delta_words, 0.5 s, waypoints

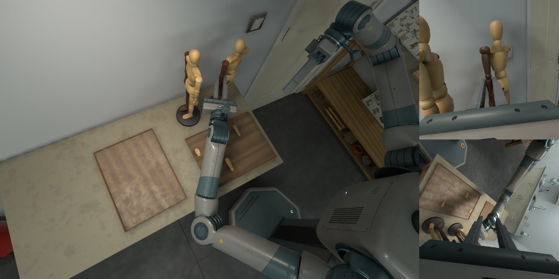R 346 557 404, -49 69 -53, -41 -72 -56, 37. L 151 719 546, 7 2 100, 100 -2 -7, 19. Base. Camera 1028, 13 93 35, 99 -14 0

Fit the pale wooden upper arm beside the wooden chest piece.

R left 4 down 9 near 3 tipnear 3 cw 5 tipright 5 open 2 L down 3 near 8 tipnear 1 open 14 B500500500
